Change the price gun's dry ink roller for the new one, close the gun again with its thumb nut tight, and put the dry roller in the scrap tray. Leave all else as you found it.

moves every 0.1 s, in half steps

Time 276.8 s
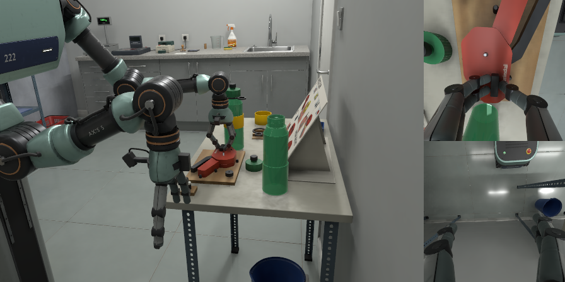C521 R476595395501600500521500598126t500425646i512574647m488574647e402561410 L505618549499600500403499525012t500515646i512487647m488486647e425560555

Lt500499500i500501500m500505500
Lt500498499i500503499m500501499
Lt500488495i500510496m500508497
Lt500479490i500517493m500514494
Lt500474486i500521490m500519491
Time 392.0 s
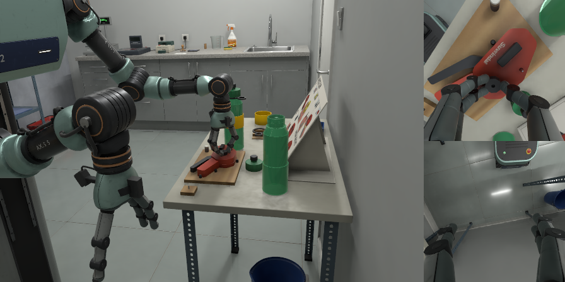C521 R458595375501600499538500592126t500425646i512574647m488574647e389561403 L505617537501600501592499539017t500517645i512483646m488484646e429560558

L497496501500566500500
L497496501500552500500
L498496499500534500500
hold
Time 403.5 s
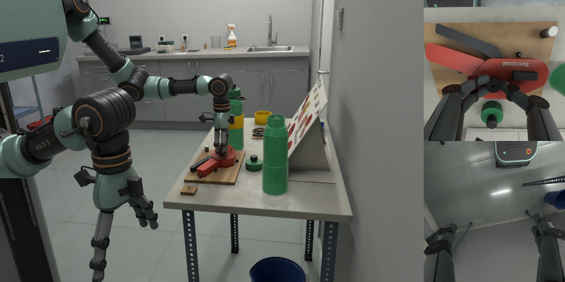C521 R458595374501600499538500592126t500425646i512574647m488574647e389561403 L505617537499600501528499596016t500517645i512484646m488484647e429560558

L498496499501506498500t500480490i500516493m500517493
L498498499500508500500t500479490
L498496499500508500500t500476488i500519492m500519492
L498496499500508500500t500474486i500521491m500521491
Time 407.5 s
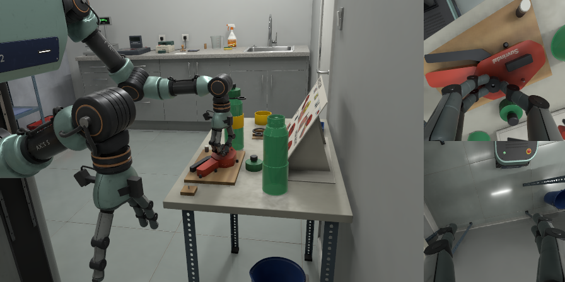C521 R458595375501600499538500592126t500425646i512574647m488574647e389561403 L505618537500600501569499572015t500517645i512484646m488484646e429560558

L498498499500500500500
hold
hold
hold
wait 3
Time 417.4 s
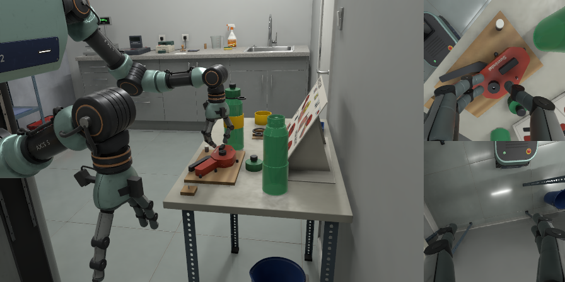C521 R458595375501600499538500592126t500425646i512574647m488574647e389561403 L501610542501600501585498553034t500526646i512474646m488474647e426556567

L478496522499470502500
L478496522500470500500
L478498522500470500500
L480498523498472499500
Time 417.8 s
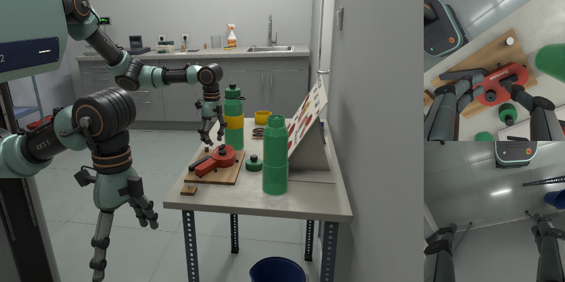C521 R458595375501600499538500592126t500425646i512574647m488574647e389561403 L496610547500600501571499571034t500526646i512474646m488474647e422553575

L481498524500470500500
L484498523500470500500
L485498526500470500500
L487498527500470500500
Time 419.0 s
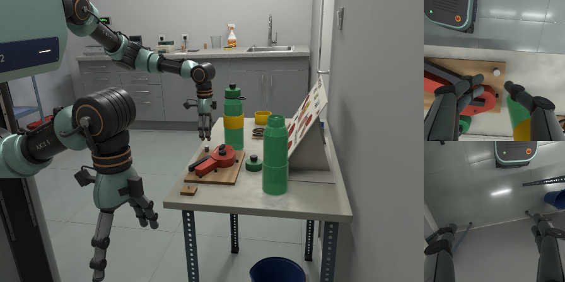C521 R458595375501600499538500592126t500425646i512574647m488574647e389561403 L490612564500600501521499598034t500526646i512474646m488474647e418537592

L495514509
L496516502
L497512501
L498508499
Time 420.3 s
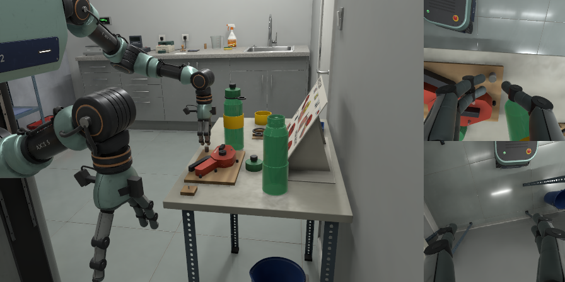C521 R458595375501600499538500592126t500425646i512574647m488574647e389561403 L489618566500600501521499598024t500520644i512478646m488479646e416541590

L494512499t500484494i500513496m500513496
L496512500t500502501i500501501m500499501
L497514501
L497514501i500494502m500493502
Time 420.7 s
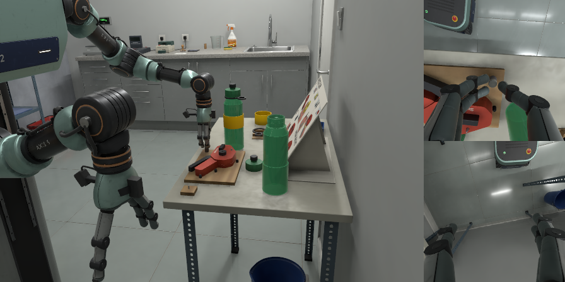C521 R458595375501600499538500592126t500425646i512574647m488574647e389561403 L489621566499600501521499598019t500518644i512482646m488482646e416544587

L497510501
L498506499
hold
hold
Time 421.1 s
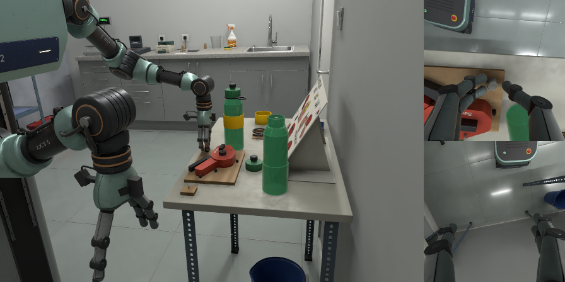C521 R458595375501600499538500592126t500425646i512574647m488574647e389561403 L489623566499600501521499598026t500522645i512479646m488479646e416545586

hold
Lt500495500i500505500m500504500
hold
Lt500495500m500504500
Lt500495500i500505500m500505500
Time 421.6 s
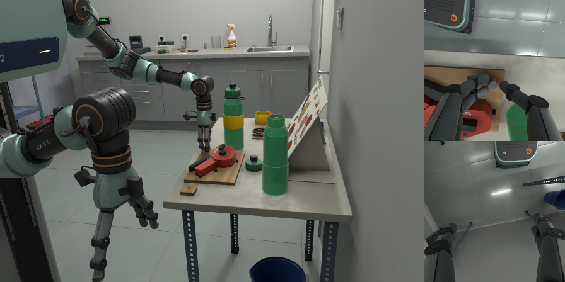C521 R458595375501600499538500592126t500425646i512574647m488574647e389561403 L489623566499600501521499598016t500517645i512484646m488483646e416545586

Lt500495500i500505500
Lt500495500i500505500m500505500
Lt500495500i500505500m500505500
L497498498t500499500i500505500m500505500
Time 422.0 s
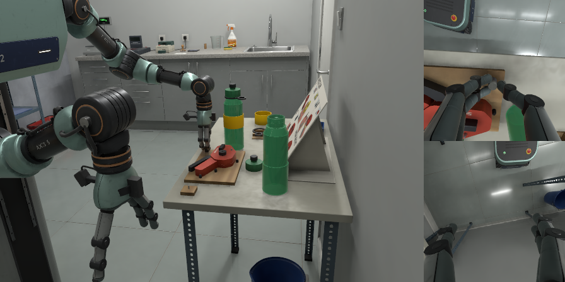C521 R458595375501600499538500592126t500425646i512574647m488574647e389561403 L489623566499600501521499598008t500512646i512488647m488487647e416545586

Lt500498499i500501499m500501499
Lt500494497i500503498m500503498
Lt500490496i500504498m500505498
Li500506498m500506498
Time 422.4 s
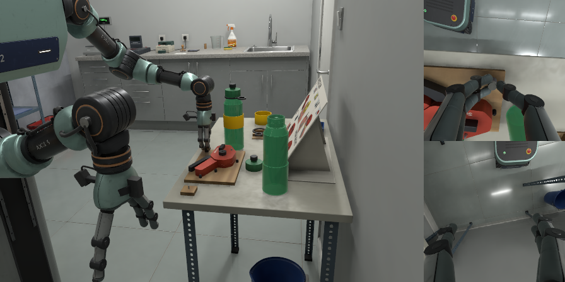C521 R458595375501600499538500592126t500425646i512574647m488574647e389561403 L489623566499600501521499598006t500511645i512489646m488487646e416545586

hold
Lm500507498
hold
hold
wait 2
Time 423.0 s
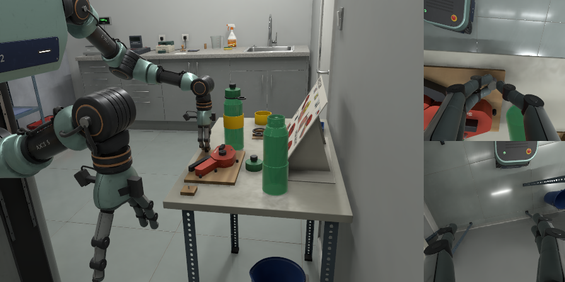C521 R458595375501600499538500592126t500425646i512574647m488574647e389561403 L489623566499600501521499598005t500511645i512489646m488488647e416545586

L497490501
L497480501
L497466498
L497454494500498500500
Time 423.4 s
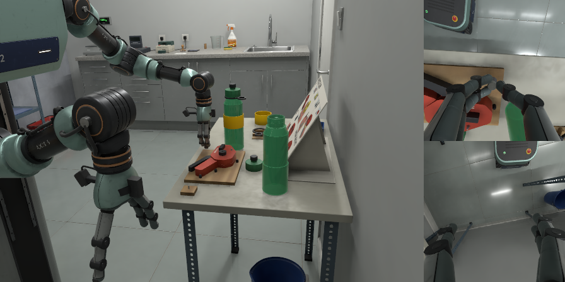C521 R458595375501600499538500592126t500425646i512574647m488574647e389561403 L489618566500600502521499598006t500511645i512489646m488488647e416542589

L504442486
L511436474499498497500
L515432462500494493500
L518434457499492490500
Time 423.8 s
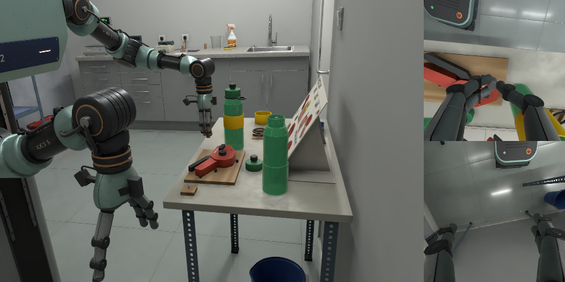C521 R458595375501600499538500592126t500425646i512574647m488574647e389561403 L492605559503600501517498598005t500511645i512489646m488488647e419536593

L520434454500492488500
L520436458500492488500
L518436462497492489500
L520432466497490489500
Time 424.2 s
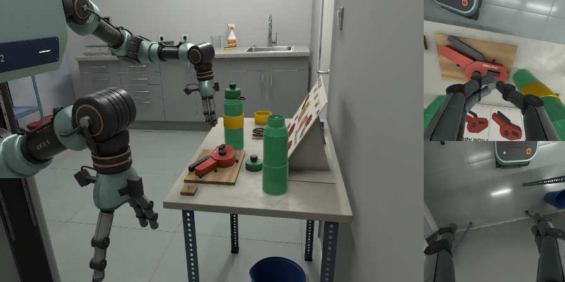C521 R458595375501600499538500592126t500425646i512574647m488574647e389561403 L497591550512599501511498599005t500511645i512489646m488488647e422533593

L521428473500490488500
L520426477500492488500
L517428482500492488500
L515428486499492490500
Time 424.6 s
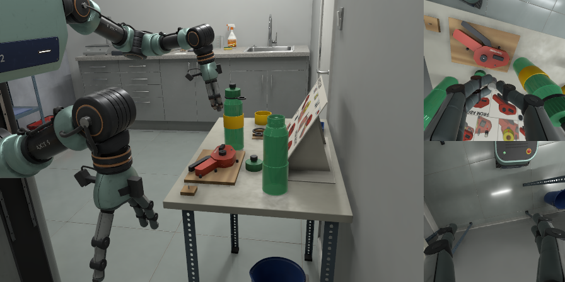C521 R458595375501600499538500592126t500425646i512574647m488574647e389561403 L502575546520598502504497600005t500511645i512489646m488488647e427529593

L518426485497492489500
L518424485500492488500
L518426485500492488500
L516430484499492490500
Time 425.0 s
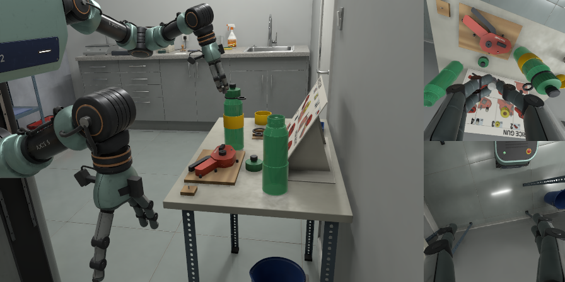C521 R458595375501600499538500592126t500425646i512574647m488574647e389561403 L507559542528596502498498600005t500511645i512489646m488488647e432527591

L513440489499492490500
L511450493501494491500
L505464496501496494500
L501476498
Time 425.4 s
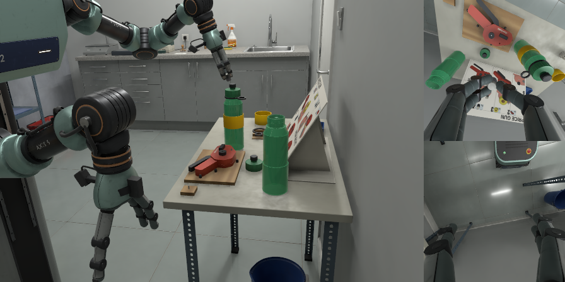C521 R458595375501600499538500592126t500425646i512574647m488574647e389561403 L509550541533594503493499600005t500511645i512489646m488488647e436528588

L498488499
hold
hold
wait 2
L496500500
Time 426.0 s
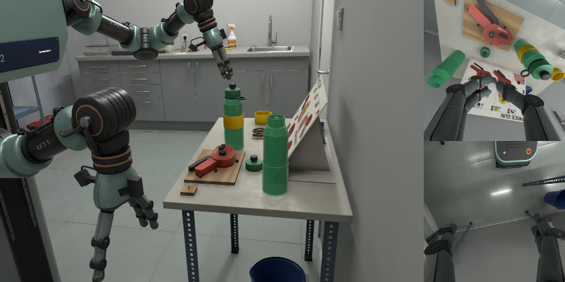C521 R458595375501600499538500592126t500425646i512574647m488574647e389561403 L510549541533594503493499600005t500511645i512489646m488488647e437528587

hold
Lt500493497m500507496
L496498500
hold
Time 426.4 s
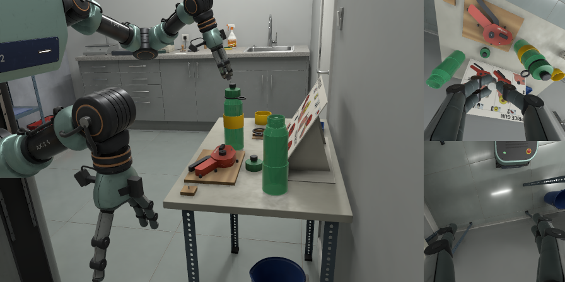C521 R458595375501600499538500592126t500425646i512574647m488574647e389561403 L509550541533594503493499600005t500511645i512489646m488488646e437528587

hold
B500502500
B500507498
B499514496
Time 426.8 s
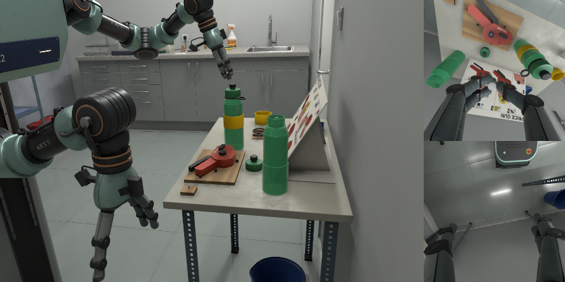C521 R458595375501600500539500592126t500425646i512574647m488574647e389561404 L510549541533594504494498600005t500511645i512489646m488488646e437528588

B498521495
B498528493
B498535491
B498542489
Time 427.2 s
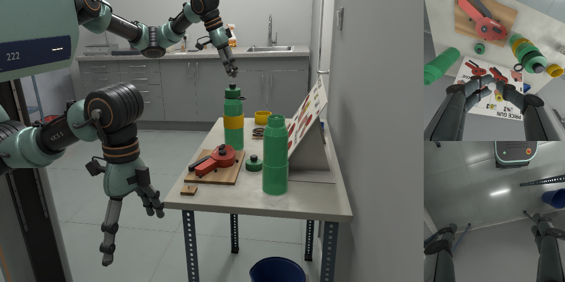C521 R460595386501600500541500591126t500425646i512574647m488574647e391561414 L516549550533594503496498600005t500511645i512489646m488488646e443528598

Li500507497m500506498 B498548488
L499500506 B498551487
B497556485
B497562484
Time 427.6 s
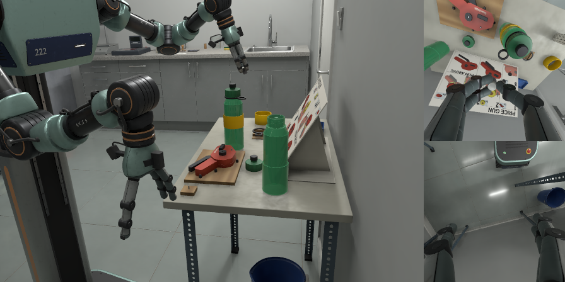C521 R464595404501600500545500589126t500425646i512574647m488574647e396561434 L527549566533594501501498600005t500511645i512489646m488488646e456528615

B497566483
B497567483
B496569483
B496571482
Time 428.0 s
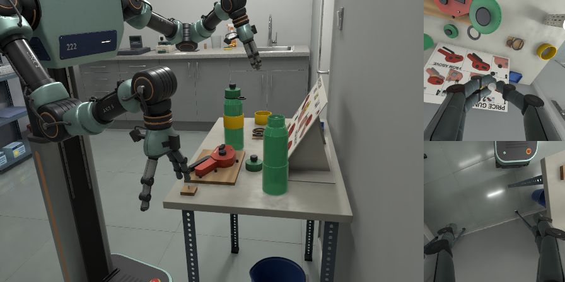C521 R470595427501600499549500587126t500425646i512574647m488574647e404561460 L542549585533594499506499600005t500511645i512489646m488488646e473528638

B497571481
B497569482
B497570482
B497569482
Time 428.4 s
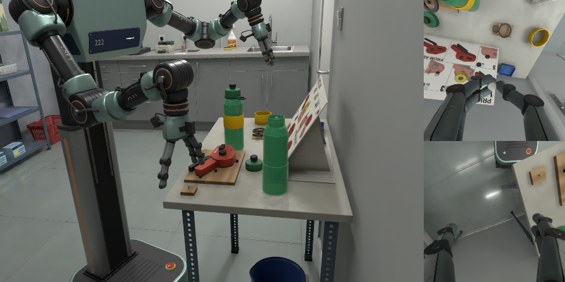C521 R478595449501600499554500584126t500425646i512574647m488574647e413561486 L558549604533594498511499599005t500511645i512489646m488488646e492528660

B497567483
B497561485
B497558485
B497552486
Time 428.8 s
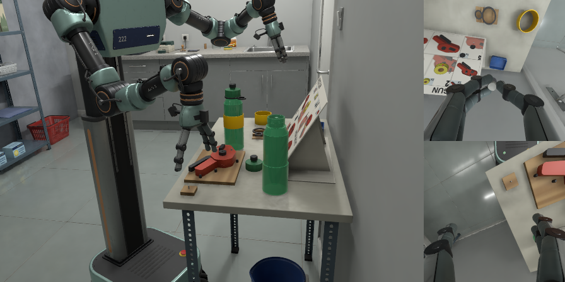C521 R486595469500600499558501581126t500425646i512574647m488574647e423561510 L573550620533594496516499599005t500511645i512489646m488488646e510528679

B498549487
B498542489
B498537491
B498530493
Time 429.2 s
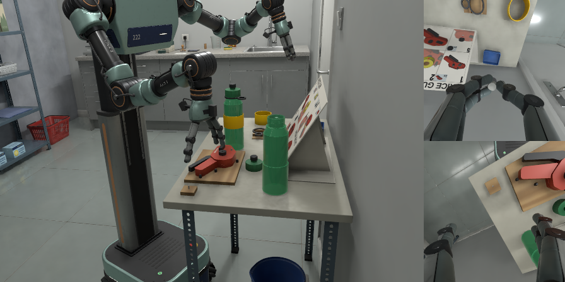C521 R491595482500600499561500579126t500425646i512574647m488574647e430561525 L583550629533594495519499598005t500511645i512489646m488488646e524528692

B499523494
B499516496
B499509498
hold
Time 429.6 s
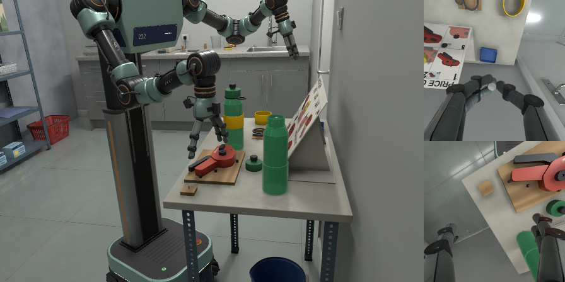C521 R493595486500600499562500579126t500425646i512574647m488574647e433561532 L587550633533594494520499598005t500511645i512489646m488488646e529528697

hold
L498504499
L503514499
L510526499501500503500
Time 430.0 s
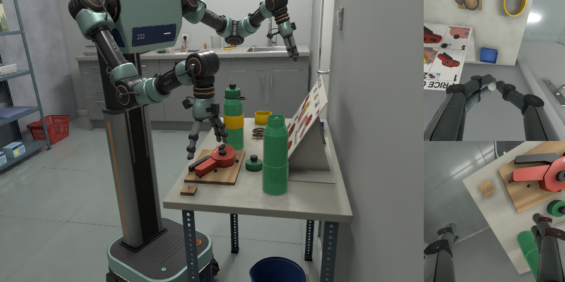C521 R493595486500600499562500579126t500425646i512574647m488574647e433561532 L587552632533594495520499598005t500511645i512489646m488488646e529529696

L515538495501502505500
L518552490501502505500
L521560487501502505500
L523564485501502505500
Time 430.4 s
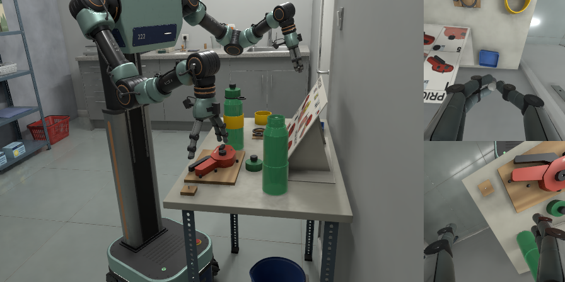C521 R493595486500600499562500579126t500425646i512574647m488574647e434561532 L592564630527596495522499598005t500511645i512489646m488488646e527540687

L521562487501502505500
L521562487501502505500
L521562487501500505500
L521562487501500505500
